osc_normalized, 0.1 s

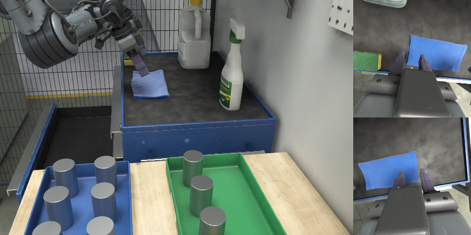R 386 24 1062, 44 -2 -90, -4 -100 1, 43. L 393 232 1062, 45 -2 -89, -3 -100 0, 40. Camera 337 -972 1430, 14 87 -48, 99 -15 2

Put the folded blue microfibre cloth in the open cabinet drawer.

[0.004, 0.000, 0.017, 0.001, 0.070, 0.000, 0.13, 0.007, -0.001, 0.018, 0.004, 0.069, -0.001, 0.17]
